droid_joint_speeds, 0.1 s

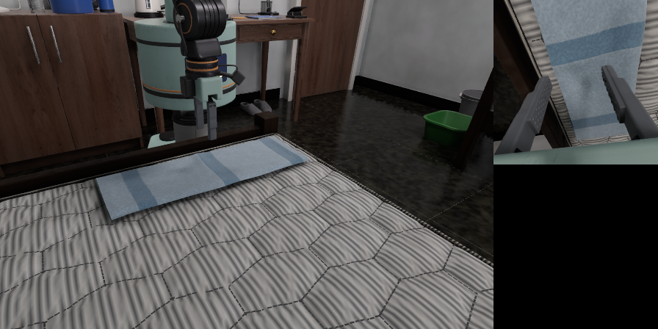R joints 34 54 18 110 -40 22 -74, 500 -164 639, 0 0 -100, 100 -2 0, 56. Torso joints 29. Camera 1078 -413 914, -74 46 -50, 52 86 2

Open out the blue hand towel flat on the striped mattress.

[-0.11, 0.29, -0.17, -0.14, -0.09, -0.19, 0.07, 0.39, 0.000]
